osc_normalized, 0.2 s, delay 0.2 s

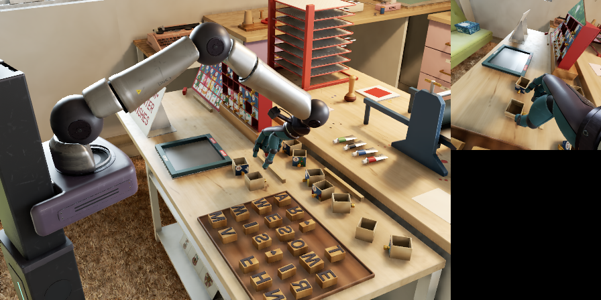R 552 -106 92, -41 17 -90, 38 92 0, 38, tips 15 11 124, 15 83 125, 6 44 74, -10 40 66, -21 39 60. Base. Camera -316 -928 788, 58 65 -49, 74 -67 -3

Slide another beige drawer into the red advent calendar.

[-0.007, -0.007, -0.058, 0.021, 0.036, 0.004, 0.21, 0.000, 0.000, 0.000, 0.000, 0.000, 0.000, 0.000, 0.000, 0.000, 0.000, 0.000, 0.000, 0.000, 0.000, 0.000, 0.000, 0.000, 0.000]
